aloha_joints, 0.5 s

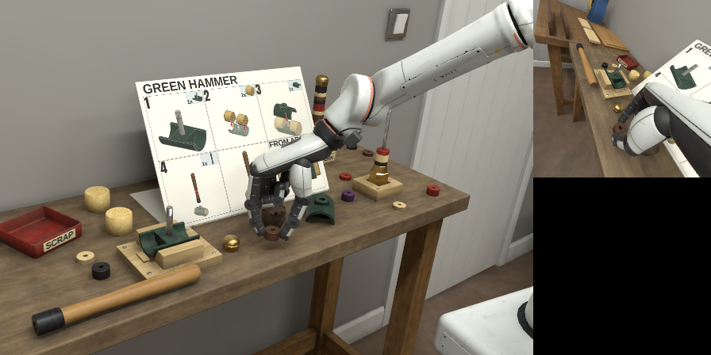R joints -33 5 122 41 33 -67, 441 379 45, -13 11 -98, 57 82 2, 11, tips 22 43 176, 22 88 178, 9 63 91, -14 58 81, -30 59 74. Torso joints 430. Base. Camera -366 848 561, 80 -44 -41, -45 -89 7
[-0.569, 0.085, 2.125, 0.713, 0.579, -1.162, 0.08, 0.022, 0.043, 0.176, 0.022, 0.088, 0.178, 0.009, 0.063, 0.091, -0.014, 0.058, 0.081, -0.030, 0.059, 0.074, 0.430, 0.000, 0.000, 0.000]

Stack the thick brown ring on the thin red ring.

[-0.517, -0.061, 2.037, 0.413, 0.794, -0.938, 0.00, 0.022, 0.052, 0.174, 0.023, 0.079, 0.175, 0.009, 0.064, 0.089, -0.014, 0.062, 0.079, -0.030, 0.059, 0.072, 0.430, 0.000, 0.000, 0.000]
